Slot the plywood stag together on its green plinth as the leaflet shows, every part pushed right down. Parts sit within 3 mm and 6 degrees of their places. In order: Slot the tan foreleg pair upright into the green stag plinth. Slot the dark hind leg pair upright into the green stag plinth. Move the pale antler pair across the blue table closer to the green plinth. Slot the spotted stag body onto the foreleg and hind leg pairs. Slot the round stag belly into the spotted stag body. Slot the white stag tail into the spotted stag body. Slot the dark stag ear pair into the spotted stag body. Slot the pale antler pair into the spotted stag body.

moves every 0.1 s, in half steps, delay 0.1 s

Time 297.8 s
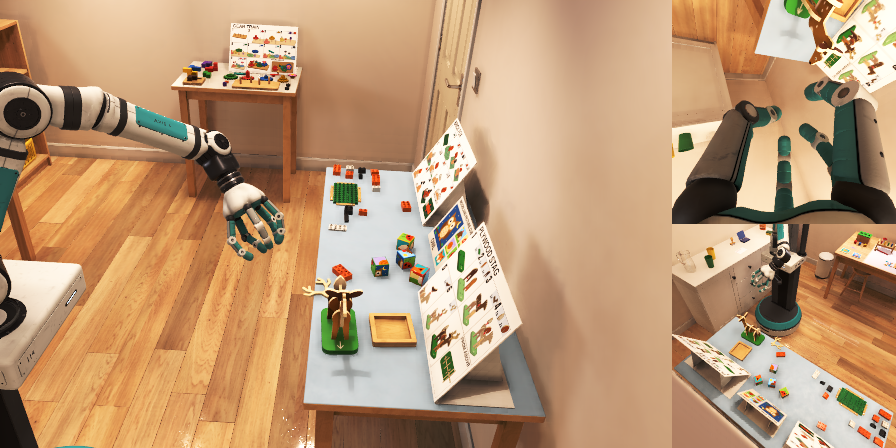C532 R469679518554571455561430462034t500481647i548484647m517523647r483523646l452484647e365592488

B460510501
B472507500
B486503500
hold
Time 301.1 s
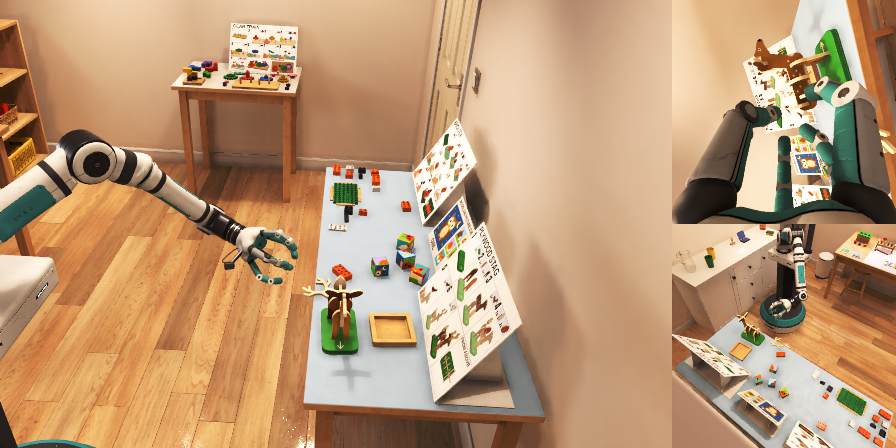C532 R482720555588522458530542586034t500481647i548484647m517523647r483523646l452484647e373636528

R501552541448474506500
R499556540448474506500
R496558540449476505500
R494560539448476503500
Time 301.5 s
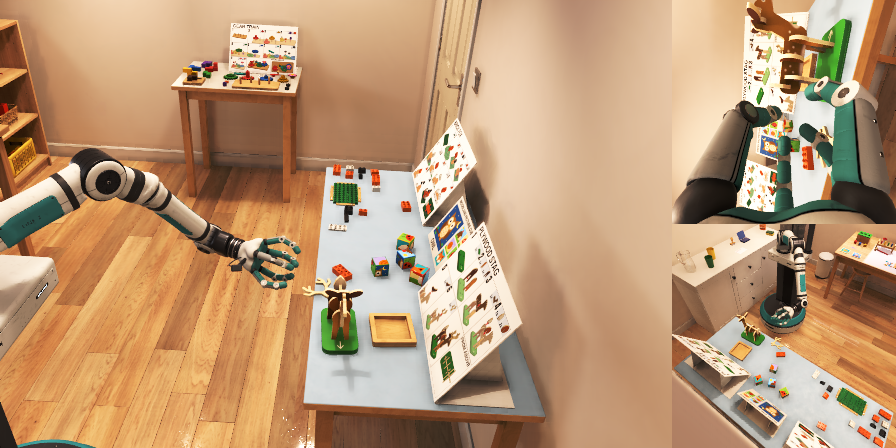C532 R483732565594512469512575566034t500481647i548484647m517523647r483523646l452484647e375649533

R491562539448476503500
R488562537449476502500
R488558534452478499500
R488554528458480499500
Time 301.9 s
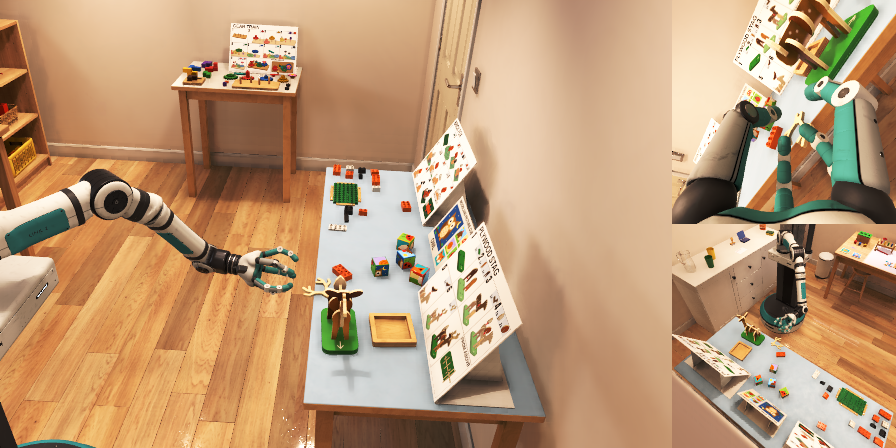C532 R481746574598505483501595532034t500481647i548484647m517523647r483523646l452484647e375664536

R491546522465484498500
R494538517473488498500
R501526510484492498500
R504516504490494498500
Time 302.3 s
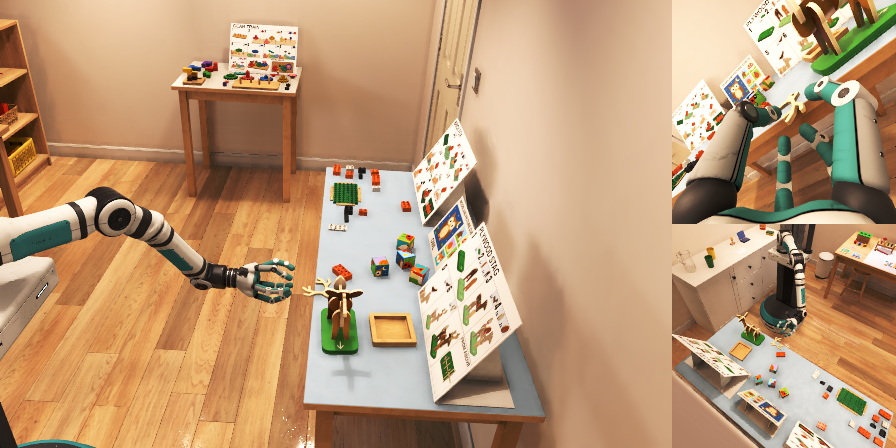C532 R480757580600500494500600503034t500481647i548484647m517523647r483523646l452484647e375677536

hold
hold
R499496499
hold
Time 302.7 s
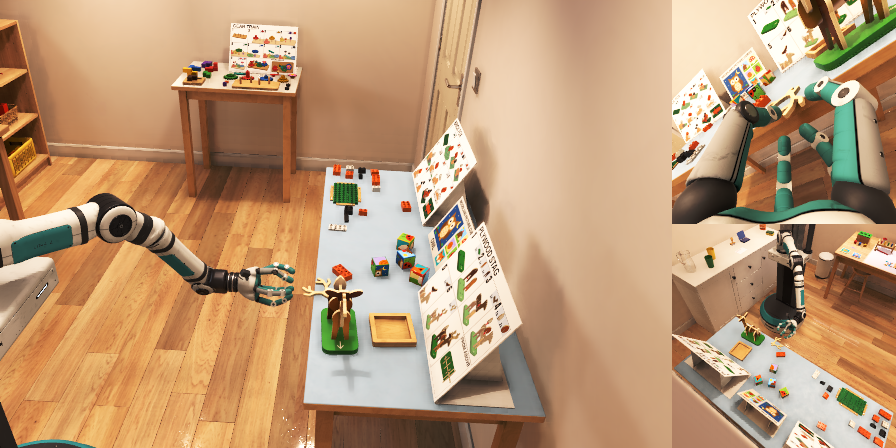C532 R480759581600500496500600500034t500481647i548484647m517523647r483523646l452484647e375678536

Rm497495500r503495500
hold
Rm497496500
hold
Rr501499500
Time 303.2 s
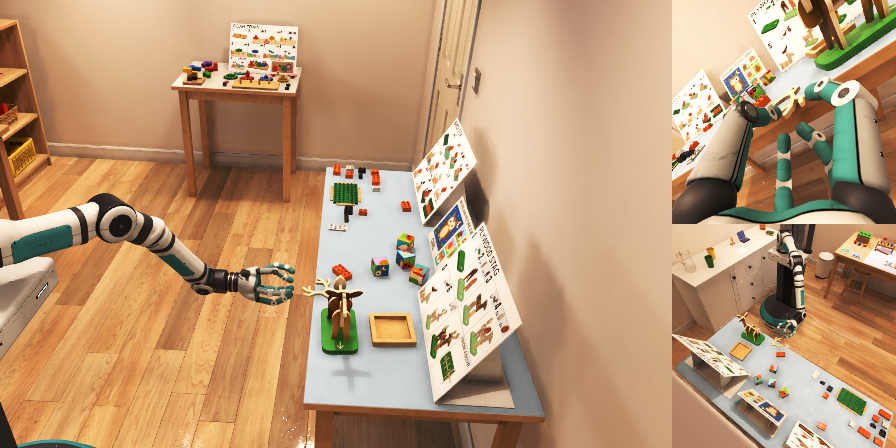C532 R480759581600500496500600500027t500481647i548484647m514519647r486519646l452484647e375678536

hold
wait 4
R523504498
R547512497
R552510494
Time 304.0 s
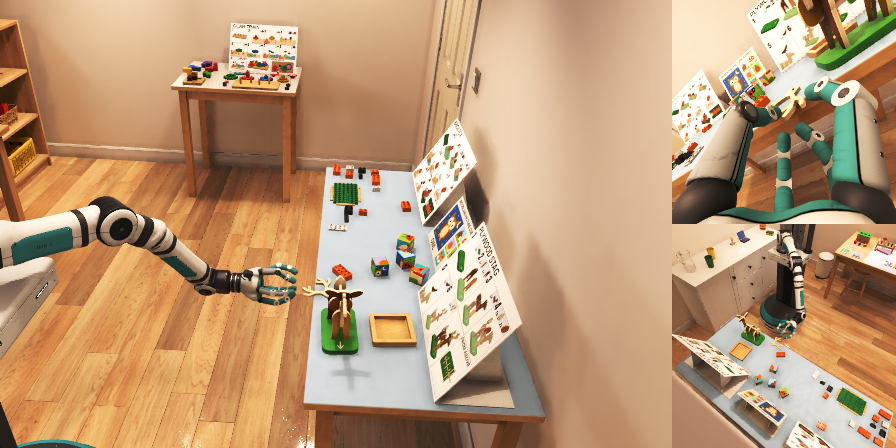C532 R484760581600500496500600500026t500481647i548484647m513518647r487518646l452484647e376680535

R547502497
R534498498
R521500496500500500500
R509498497
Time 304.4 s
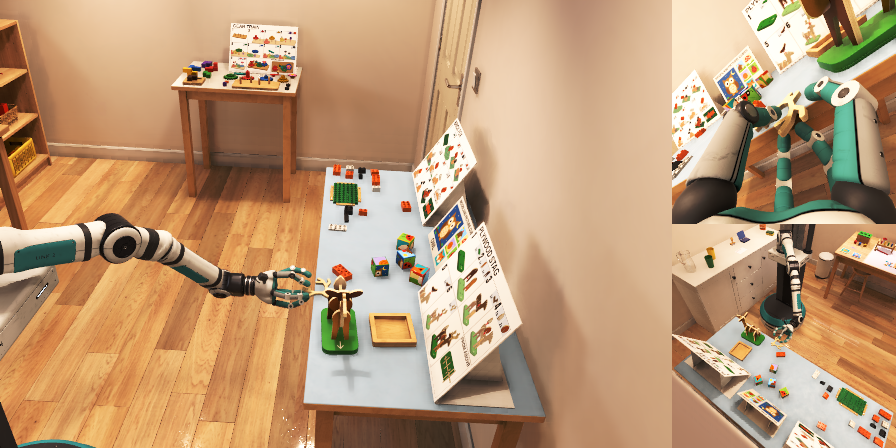C532 R493762580600500496500600500026t500481647i548484647m513518647r487518646l452484647e378689531

hold
hold
hold
Rt500511499m496494500r504494500
hold
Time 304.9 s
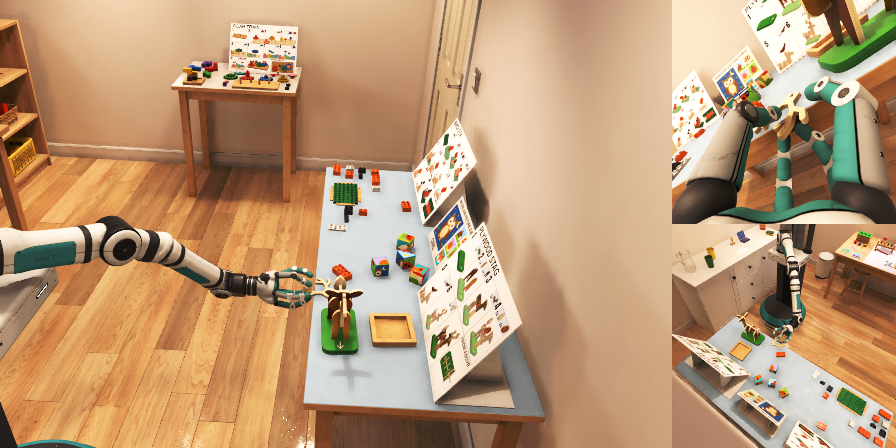C532 R494762580600500496500600500026t500482647i548484647m513518647r487518646l452484647e378691531

Rt500510498m496494500r504494500
Rm496494500r504494500
Rt500504499m496494500r504494500
Rt500506498
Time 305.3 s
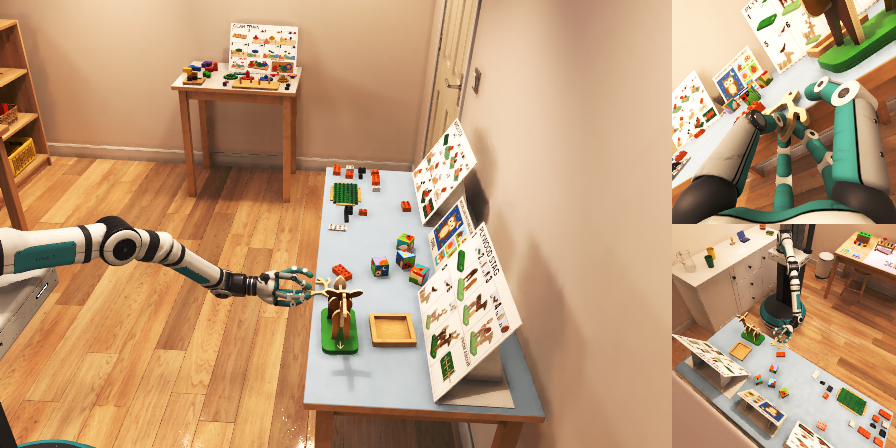C532 R494762580600500496500600500009t500491647i548484647m509512648r492512648l452484647e378691531

Rt500509496m496494499r504494499
Rt500511494m496493498
Rt500511493r504493498
Rt500511493r504491497
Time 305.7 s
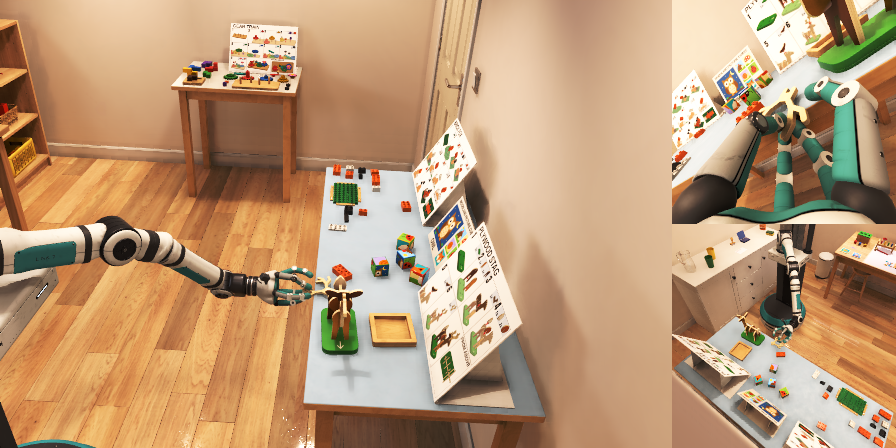C532 R494762580600500496500600500008t500493647i548484647m508512650r493512650l452484647e378691531

hold
hold
R497476500
R494452500
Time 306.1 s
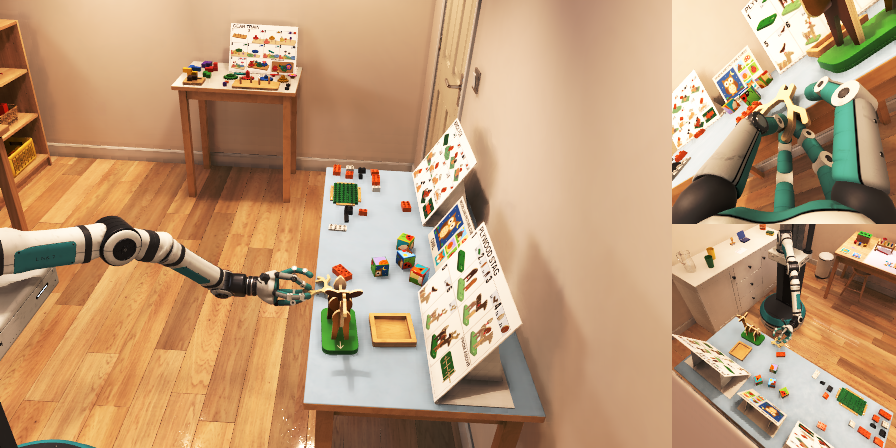C532 R494761580600500496500600500007t500494646i548484647m507513651r493512651l452484647e378691531

R490426501
R487410498
R494392494503504500500
R505384485506508500500
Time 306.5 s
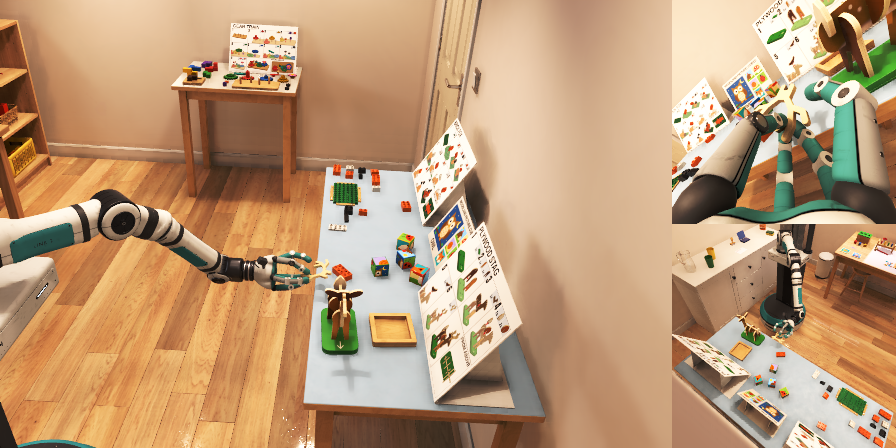C532 R493742580600500495500600501007t500494646i548484647m507513651r493512651l452484647e379668533

R519386465508514503500
R531392443511520509500
R537398429514526512500
R535402421517528514500
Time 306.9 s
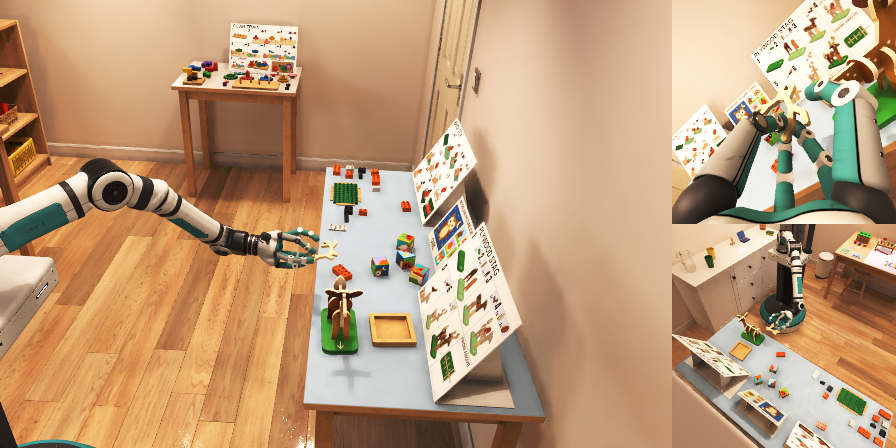C532 R498721571599505484496600508007t500494646i548484647m507513651r493512651l452484647e379652529

R531406420521528516500
R526410417524528519500
R518422415528526520500
R510432412531526523500
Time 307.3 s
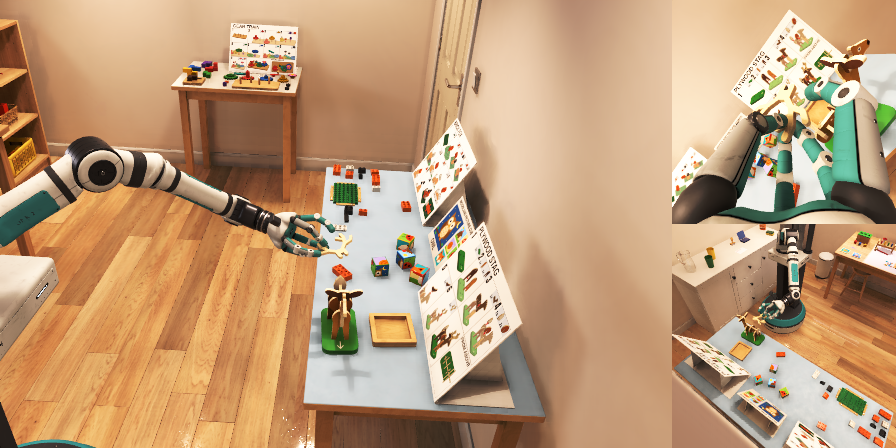C532 R504702553592521467487596525007t500494646i548484647m507513651r493512651l452484647e379635521

R504450410535526528500
R500468414538524530500
R494486425542520532500
R491498436546516531500
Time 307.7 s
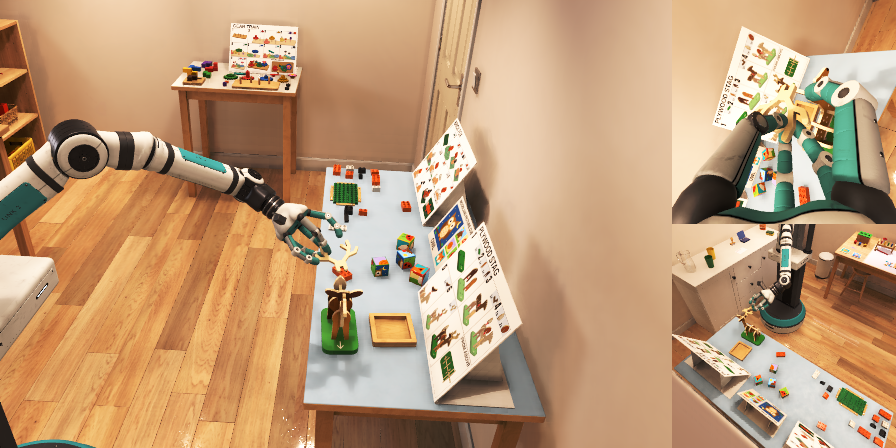C532 R505694534578549461475581553007t500494646i548484647m507513651r493512651l452484647e378622510

R490506449549514528500
R489510457549514525500
R494508467551512521500
R499506473553512515500
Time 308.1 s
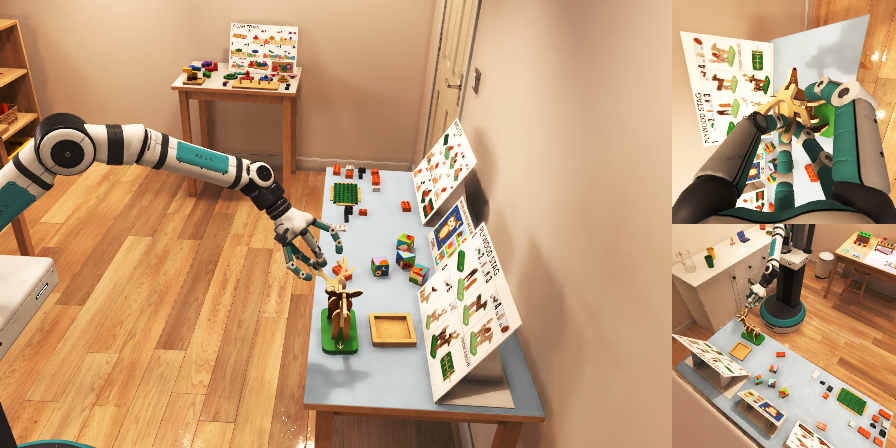C532 R503697525562575477469551580007t500494646i548484647m507513651r493512651l452484647e377615500

R506496475555512511500
R512488478555512505500
R517480478550512499500
R522480476544514497500
